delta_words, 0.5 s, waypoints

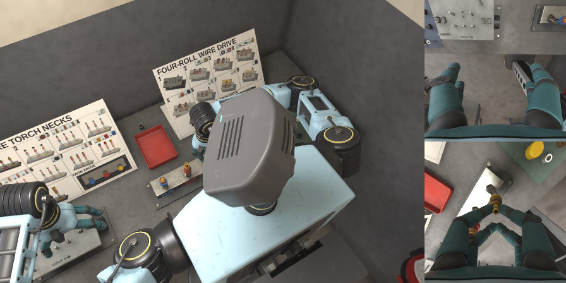R -34 917 476, 1 100 0, 92 -1 -39, 5, tips 19 -9 130, 19 12 131, -19 7 130, -19 -4 131. L -346 746 187, 0 100 0, 87 0 49, 112, tips 19 66 131, 19 -66 131, -19 -66 131, -19 66 131. Base. Camera 1079, -2 86 50, 100 2 0

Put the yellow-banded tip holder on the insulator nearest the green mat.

R left 7 down 1 away 6 cw 26 close 5t500509496i499484493m500484492r500516491 L right 0 tipaway 0 B500500500
